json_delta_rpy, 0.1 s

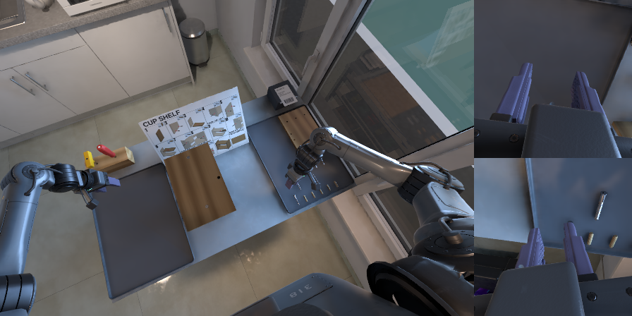R 282 -312 99, -21 18 -96, 18 -96 -22, 26. L 555 371 174, 6 -10 -99, -4 -99 10, 47. Base. Camera 209 -22 965, 30 -13 -94, -40 -92 0

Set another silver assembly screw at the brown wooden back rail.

{"right": {"position": {"x": -2.0, "y": -8.5, "z": -7.3}, "rotation": {"roll": -2.4, "pitch": 2.2, "yaw": -1.3}}, "left": {"position": {"x": 1.3, "y": 2.1, "z": 0.1}, "rotation": {"roll": 0.8, "pitch": 0.7, "yaw": 0.8}}}
